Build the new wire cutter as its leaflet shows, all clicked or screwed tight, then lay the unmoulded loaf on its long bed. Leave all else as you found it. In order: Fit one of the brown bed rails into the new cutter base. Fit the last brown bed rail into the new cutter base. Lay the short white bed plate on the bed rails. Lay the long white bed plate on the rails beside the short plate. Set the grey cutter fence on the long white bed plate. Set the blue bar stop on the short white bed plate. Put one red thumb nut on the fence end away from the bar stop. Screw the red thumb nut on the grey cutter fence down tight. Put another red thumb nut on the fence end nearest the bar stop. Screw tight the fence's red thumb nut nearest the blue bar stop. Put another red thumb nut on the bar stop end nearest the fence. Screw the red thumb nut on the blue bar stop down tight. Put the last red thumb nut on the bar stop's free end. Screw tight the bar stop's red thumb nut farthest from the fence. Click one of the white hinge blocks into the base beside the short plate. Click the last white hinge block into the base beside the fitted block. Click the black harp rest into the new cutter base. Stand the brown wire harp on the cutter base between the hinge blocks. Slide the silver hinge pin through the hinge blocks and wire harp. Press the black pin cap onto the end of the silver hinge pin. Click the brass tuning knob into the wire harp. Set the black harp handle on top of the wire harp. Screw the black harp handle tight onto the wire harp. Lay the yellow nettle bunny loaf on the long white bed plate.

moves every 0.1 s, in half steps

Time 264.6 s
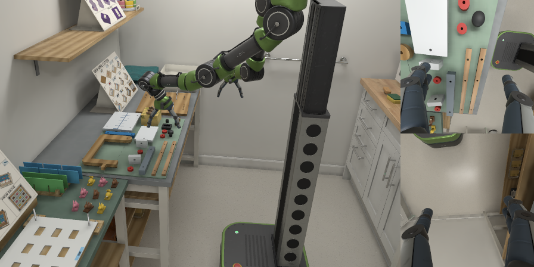C528 R547720802500600500400500506126t500425646i512574647m488574647e568656726 L456709666500600500600500494126t500575645i512426647m488426647e511628626

R501498498 L504498497
L495494506505514507500
L479490518510534519500
L471484530515554528500
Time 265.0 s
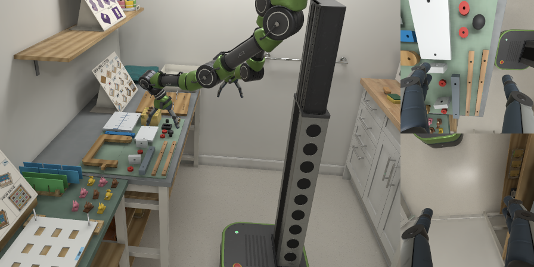C528 R547720802500600500400500506126t500425646i512574647m488574647e568656726 L454708667495600504598506483126t500575645i512426647m488426647e512629626

L467478537516568533500
L470470541514574534500
L475464539512578533500
L481460537507578531500
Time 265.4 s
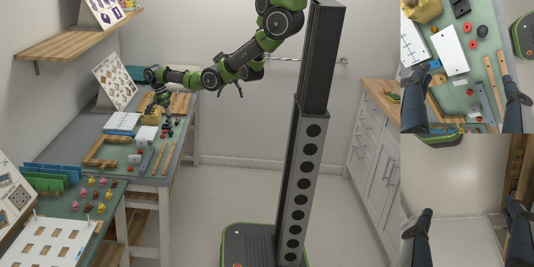C528 R547720802500600500400500506126t500425646i512574647m488574647e568656726 L448703675480596518579526445126t500575645i512426647m488426647e517632627

L487458534502580530500
L494454529499580529500
L501450523493582526500
R504498497 L507446517489580526500
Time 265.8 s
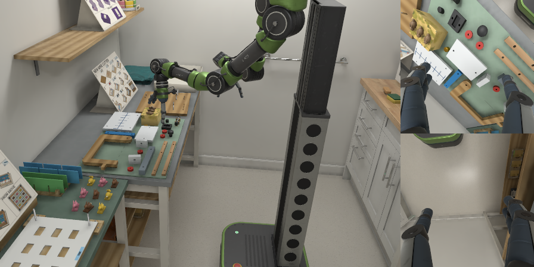C528 R547720802500600500400500506126t500425646i512574647m488574647e568656726 L447696680476593528541536416126t500575645i512426647m488426647e522636628

L512444511484580523500
L517442502477580522500
L521440495472578519500
L523436485466576518500
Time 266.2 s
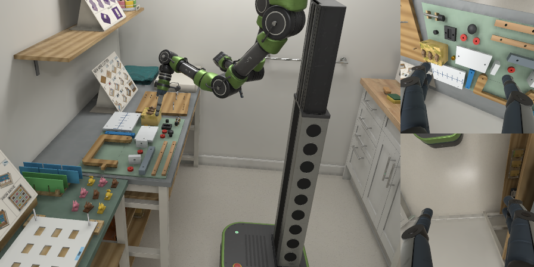C528 R547720802500600500400500506126t500425646i512574647m488574647e568656726 L449686681477594527494526404126t500575645i512426647m488426647e528640628

L528432476461574518500
L529428466456570515500
L534428457452564514500
L529434457456552511500
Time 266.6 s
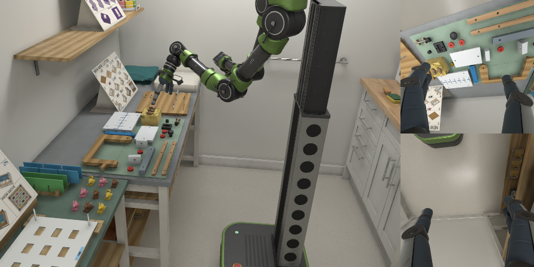C528 R547720802500600500400500506126t500425646i512574647m488574647e568656726 L454674675476596512455500411126t500575645i512426647m488426647e535644627

L526448464464538508500
L517466473478522504500
hold
L504492493496504500500
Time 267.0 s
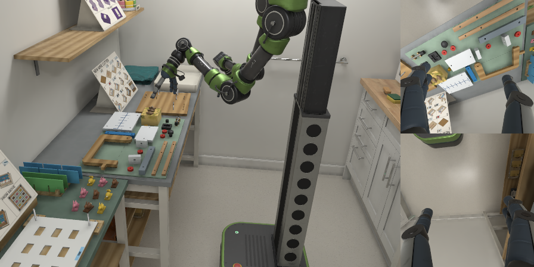C528 R547720802500600500400500506126t500425646i512574647m488574647e568656726 L456669671475597503443488418126t500575645i512426647m488426647e538646626

hold
hold
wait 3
L505498496
hold
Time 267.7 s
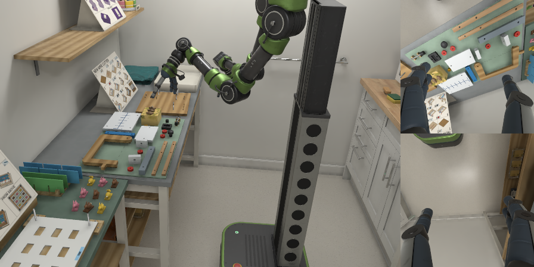C528 R547720802500600500400500506126t500425646i512574647m488574647e568656726 L456669671475597503443487419126t500575645i512426647m488426647e538646626

L505498496
hold
hold
R490498472500486500500t500505500i500495500m500495500 L495504475500496500500
R477500445500472500500t500512500i500488500m500488500 L487510451500492500500
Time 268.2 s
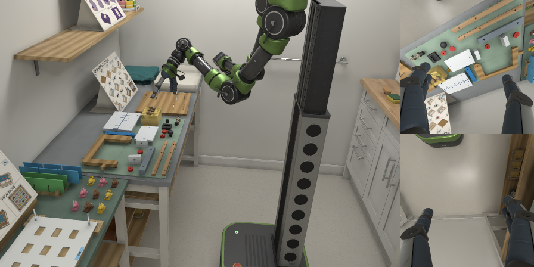C528 R546720800500600500400500503125t500428646i512570647m488570647e568657725 L456669669475597502444487418126t500575645i512426647m488426647e538647626

R460500407500452500500i500489500m500489500 L478516416499486497500
R449500381500440500500t500511499i500490499m500490499 L475522392500484496500
R440502363500428500500t500511499i500490499m500490499 L474524376500480496500
R436502354500424500500t500511500i500489500m500489500 L478524369500480496500
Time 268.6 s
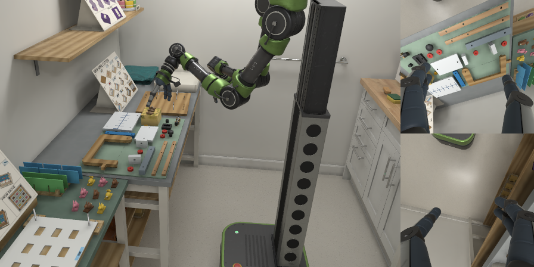C528 R537721781501600500405501468095t500443645i512556646m488556646e573660711 L451673652477597500452489413126t500575645i512426647m488426647e538649619

R435502351499420502500t500512500i500488500m500488500 L483526367498478495500
R433504351499420502500t500513500i500487500m500487500 L488524367498478495500
R433504351499420502500t500512500i500488500m500488500 L493526366498478495500
R433504351499420502500t500512500i500488500m500488500 L498524364500478496500
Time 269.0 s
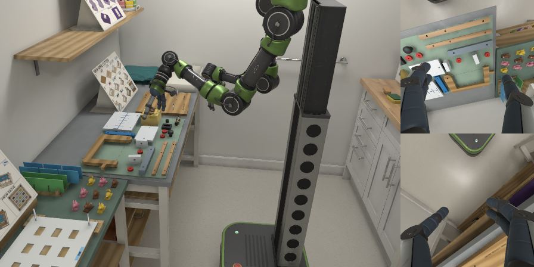C528 R525721756501600501430501429067t500458645i512541647m488541647e584660699 L448677630480598497463490408126t500575645i512426647m488426647e538652610

R434502349497420501500t500512500i500488500m500488500 L506526363500476496500
R434504349497420501500t500512500i500488500m500488500 L515524363500476496500
R433504348497420501500t500512500i500488500m500488500 L521524364498476495500
R432504350497420501500t500505500i500496500m500496500 L527524365498476495500
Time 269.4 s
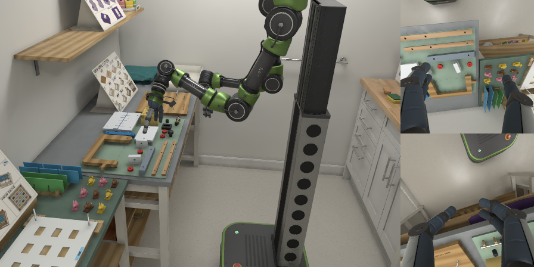C528 R513722731501600501470501405039t500472646i512528647m488528647e591660699 L450682607484599495476491403126t500575645i512426647m488426647e541654602

R432504350497420501500t500510497i500492498m500492498 L532524368500476496500
R432504350497420501500t500503500i500497500m500497500 L539522369500476496500
R430504349497420501500t500503500i500496500m500496500 L546522373500476496500
R431504347497420501500t500503500i500497500m500497500 L552522374500476496500
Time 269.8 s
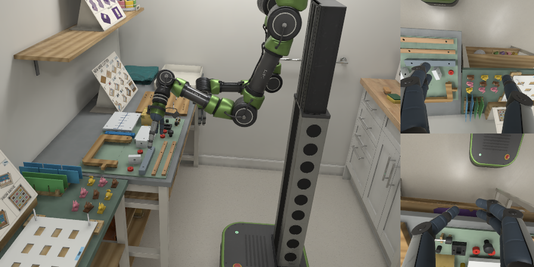C528 R501723707501600501516501401030t500477645i512523646m488523646e589660702 L456686585487599493489492401126t500575645i512426647m488426647e546657595

R431502347497420501500t500518494i500486496m500486496 L559522377501474494500
R433502348497420501500t500504499i500497499m500497499 L564520380503474495500
R430502349496420500500t500511496i500490497m500490497 L573520385503474495500
R430504349496420500500t500490504i500506503m500506503 L579518388503474495500
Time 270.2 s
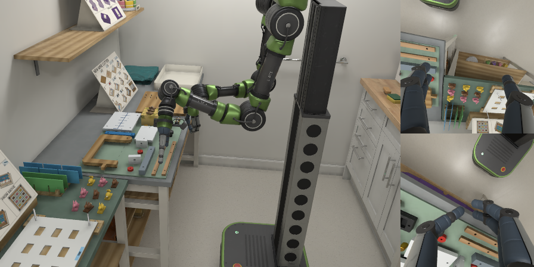C528 R489723682501600501559500419010t500488642i512515644m488515644e580661701 L467689564492599494504494400126t500575645i512426647m488426647e553658590

R430504349497420501500 L587518394503474495500
R430502349497420501500i500507502m500507502 L591518398503474495500
R431502351497420501500t500496501 L597518404503472495500
R432502354497422501500i500501500m500501500 L603518409502472496500
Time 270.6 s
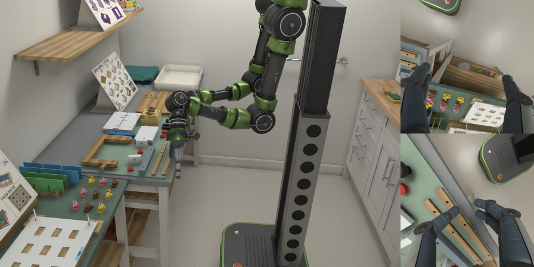C528 R477724657501600501589499454027t500478646i512521646m488521646e567659693 L482693547495600495519496402126t500575645i512426647m488426647e561660588

R438502368497430501500 L607516416502472496500
R445500388497440501500 L612514423503472495500
R458498415497456501500 L619514431503470495500
R471498442497470501500 L623512437505470496500
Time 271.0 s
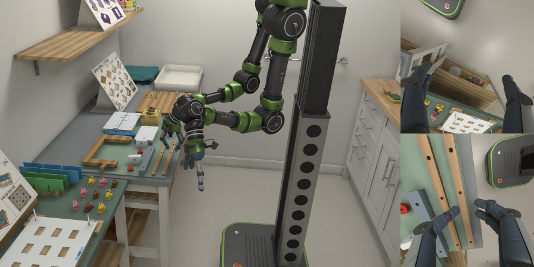C528 R468725638501600501599499486027t500477646i512522647m488522647e556656685 L500696533498600497535498406126t500575645i512426647m488426647e569660589

R484498469497482501500 L627512446505470496500
L631510455505468496500
L635510466505468496500
L635508473504468497500
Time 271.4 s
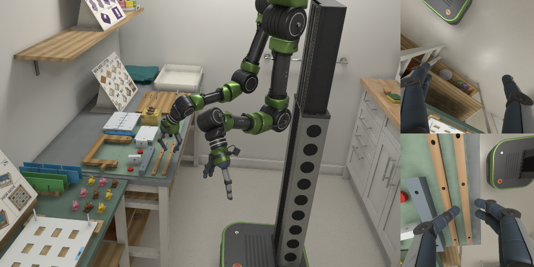C528 R467725636501600501600499492027t500477646i512522647m488522647e554655683 L522698525500600500552500415126t500575645i512426647m488426647e576660593

L637506483505466498500
L637506492506466497500
L630504502506468497500
L617504509505470498500
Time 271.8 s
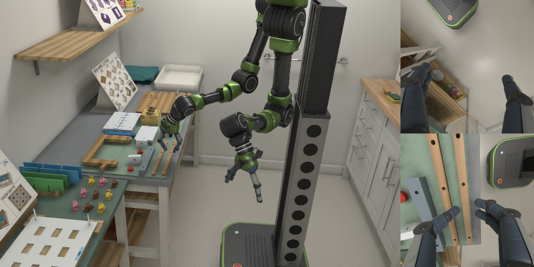C528 R467725636501600500600499492027t500477646i512522647m488522647e554655683 L544699523501600504567503426126t500575645i512426647m488426647e581660601

L590502513504476497500
L565500513503482499500
L538498509
hold
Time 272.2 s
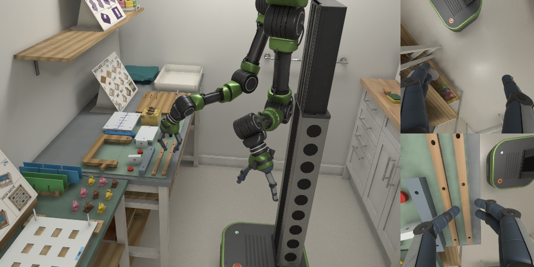C528 R467725636501600500600499492027t500477646i512522647m488522647e554655683 L555699525500600506574504433126t500575645i512426647m488426647e582659607

hold
hold
R502498501
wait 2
L501500503
R504498502 L502500505
hold
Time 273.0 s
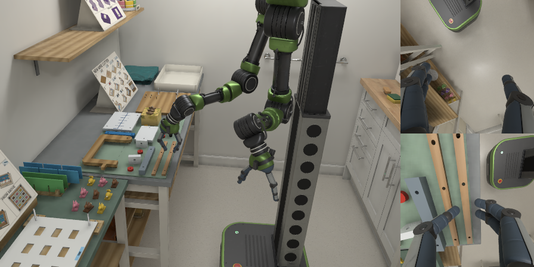C528 R467725636501600500600499492027t500477646i512522647m488522647e554655683 L555699525501600506574504433126t500575645i512426647m488426647e582659607

hold
R503498504
hold
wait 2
R501520503
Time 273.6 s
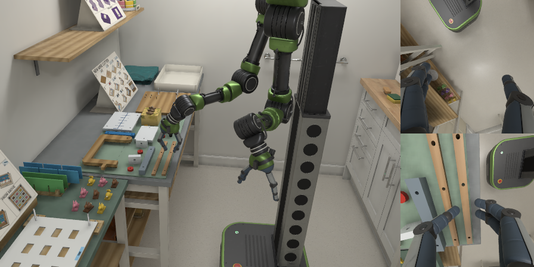C528 R467725636501600500600499492027t500477646i512522647m488522647e554655683 L555699525501600506574504433126t500575645i512426647m488426647e583659608

R501540503
R501550503
R503546504497500501500
R504534502498500504500
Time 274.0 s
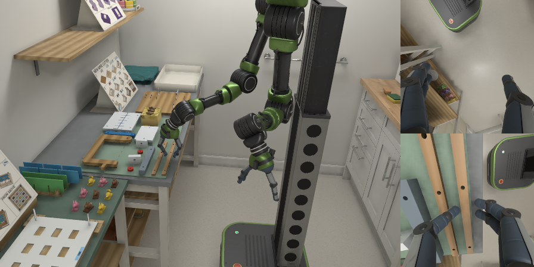C528 R467733636501600500600499492027t500477646i512522647m488522647e553654682 L555699525501600506574504433126t500575645i512426647m488426647e583659608

R506524501499500506500
R508516502501500512500
R508510502501500516500
R508506502500500513500
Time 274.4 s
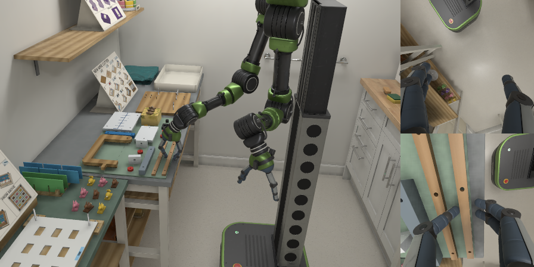C528 R467735636494600500599506492027t500477645i512522647m488522647e554655683 L555699525501600506574504433126t500575645i512426647m488426647e583659608

hold
L501498503
Rt500504500i500496500m500496500
Rt500505500i500495500m500495500
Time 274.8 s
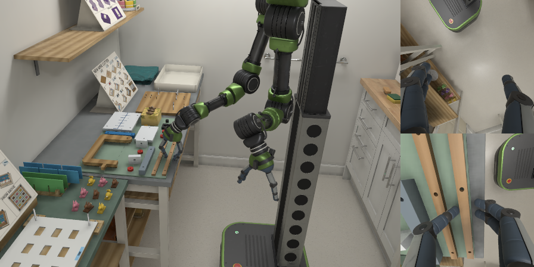C528 R467735636492600500599508492025t500478646i512520647m488520647e556656683 L555699525501600506574504433126t500575645i512426647m488426647e583659608

Rt500505500i500495500m500495500
Rt500506500i500495500m500495500
Rt500506500i500495500m500495500
Rt500506500i500495500m500495500
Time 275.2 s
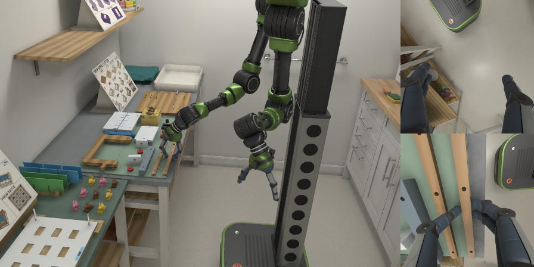C528 R467735636491600500599509492016t500481646i512515647m488515647e556656683 L555699525501600506574504433126t500575645i512426647m488426647e583659608

Rt500504500i500495500m500495500
Rt500506498i500497499m500497499
Rt500512495i500493497m500493497
Rt500518492i500489495m500489495
Rt500518492i500488495m500488495
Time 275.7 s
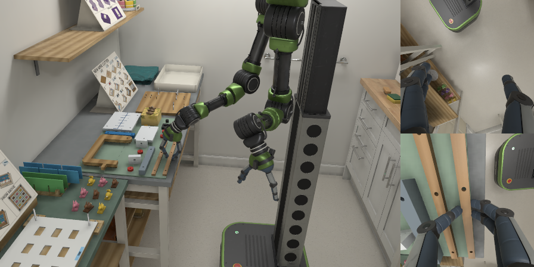C528 R467735636491600500599508492013t500483645i512513647m488513647e556656683 L555699525501600506574504433126t500575645i512426647m488426647e583659608

hold
Ri500487495m500487495
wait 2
R505494503
R505482503
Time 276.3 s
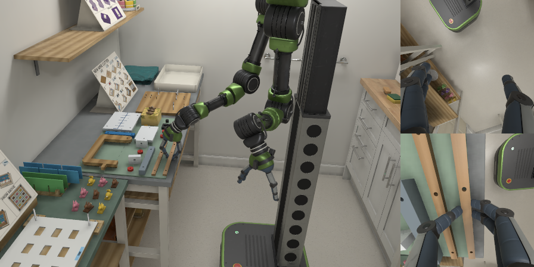C528 R467735636492600500599508492012t500484645i512513647m488513647e556656683 L555699525501600506574504433126t500575645i512426647m488426647e583659608

R504464502
R498448504
R481432510501498498500
R462422521501496494500
